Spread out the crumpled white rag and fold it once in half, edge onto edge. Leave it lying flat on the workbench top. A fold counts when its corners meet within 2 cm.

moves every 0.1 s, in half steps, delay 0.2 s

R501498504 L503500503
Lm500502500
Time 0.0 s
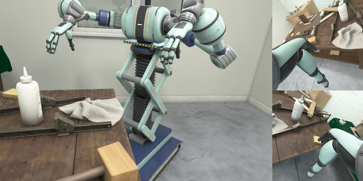C522 R412548489500600501442501419096t515488623i521606624m504606625r487607622e391503587 L535538432501600500559500581096t515512623i521394624m504394625r487393622e607541481

R502498501 Li498500500m500519499r500511501
Li496500500m500544485r500542494
Li495500500m501554462r502563467
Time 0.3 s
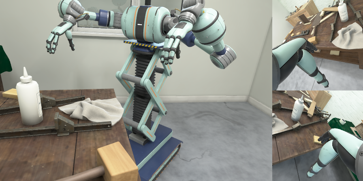C522 R412548489500600501442501419096t515488623i521606624m504606625r487607622e391503587 L535538432501600500559500581096t515512623i521394624m504400625r487396622e607541481

Lm502540457r503550448
Li498500500m502517470r502522457
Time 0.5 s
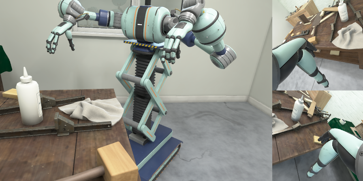C522 R412548489500600501442501419096t515488623i521606624m504606625r487607622e391503586 L535538432501600500559500581080t515512623i517394624m504440608r488439612e607541481

Lm501504488r501503478
Lm500501494r500500492
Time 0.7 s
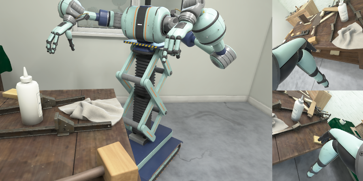C522 R412548489500600501442501419096t515488623i521606624m504606625r487607622e391503586 L535538432501600500559500581071t515512623i516396624m506456581r490461574e607541481

Lm500500495r500499496
Rm500498500
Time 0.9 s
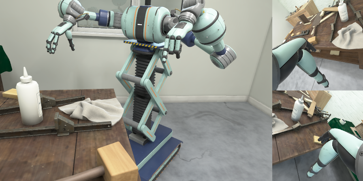C522 R412548489500600501442501419096t515488623i521606624m504606625r487607622e391503586 L535538432501600500559500581072t515512623i515395624m506457578r490460568e607541481

Ri498500500m500481499r500489501
Ri496500500m500456485r500458494
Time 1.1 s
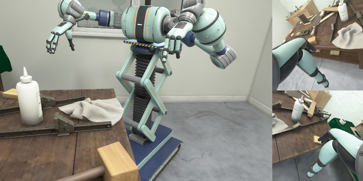C522 R412548489500600501442501419096t515488623i521606624m504606625r487607622e391503586 L535538432501600500559500581072t515512623i515394624m506457574r490460566e607541481

Ri495500500m502445462r502437467
Rm502460457r503451448
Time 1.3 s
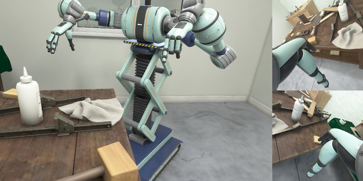C522 R412548489500600501442501419091t515488623i519605624m504583622r487589622e391503586 L535538432501600500559500581072t515512623i515394624m506457574r490460566e607541481

Ri498500500m502484470r502479458
Rm501496488r501497480
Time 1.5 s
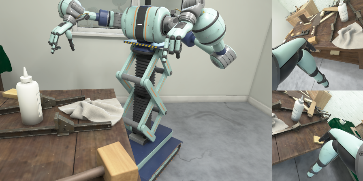C522 R412548489500600501442501419073t515488623i516604624m505547590r489543590e391503586 L535538432501600500559500581072t515512623i515394624m506457574r490460566e607541481

Rm500499494r500499493
Rm500500495r500500495
